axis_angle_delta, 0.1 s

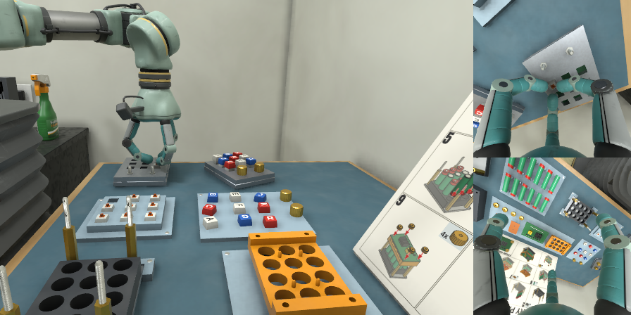R 419 -292 1076, 0 0 -100, 0 100 0, 142, tips 0 -82 147, 71 41 147, -71 41 147. L 393 190 830, 0 0 -100, -100 0 0, 17, tips 0 17 133, 15 -7 132, -14 -7 132. Camera 456 -429 1025, 15 95 -28, 99 -15 4

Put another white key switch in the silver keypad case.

right position: 0.0 0.0 0.0
left position: -0.7 -2.3 1.6; rotation: 0.66 0.28 -0.69 0.1; gripper: 2.5; thumb: 0.0 0.4 0.0; index: 0.3 -0.2 0.0; middle: -0.4 -0.2 0.0
